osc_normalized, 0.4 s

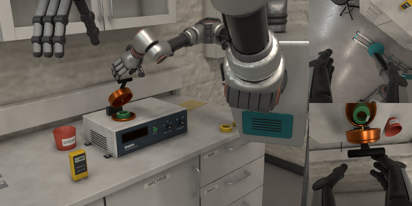R 685 -298 334, 65 -36 -66, 48 87 0, 63, tips 0 -41 145, 23 33 148, 0 39 146, -23 31 147. L 382 453 568, 0 0 -100, 0 -100 0, 126, tips 0 76 145, 23 -74 147, 0 -74 147, -23 -74 147. Base. Camera -13 994 639, 38 -88 -29, -92 -38 -5

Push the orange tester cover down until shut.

[-0.156, 0.078, -0.180, -0.025, -0.043, 0.001, 0.00, 0.000, 0.000, 0.000, 0.000, 0.009, -0.013, 0.000, 0.000, 0.000, 0.000, 0.000, 0.000, 0.000, 0.000, 0.000, 0.000, 0.000, 0.000, -1.00, 0.000, 0.000, 0.000, 0.000, 0.000, 0.000, 0.000, 0.000, 0.000, 0.000, 0.000, 0.000, 0.000, 0.000, 0.000]
